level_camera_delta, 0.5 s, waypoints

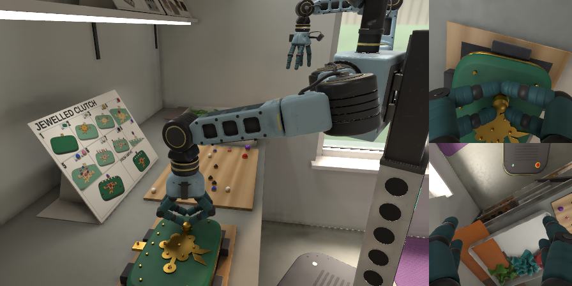R 363 149 1308, 0 100 0, -62 0 -78, 112, tips 19 -66 131, 19 66 131, -19 66 131, -19 -66 131. L -62 416 566, 0 100 0, 100 0 4, 0, tips 19 7 109, 19 -7 108, -19 -12 107, -19 13 107. Base. Camera 476, 0 36 93, 100 0 0

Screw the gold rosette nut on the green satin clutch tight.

R499500500500500500500 L500501500500499500522t500512501i500488501m500493502r500506502 B500500500
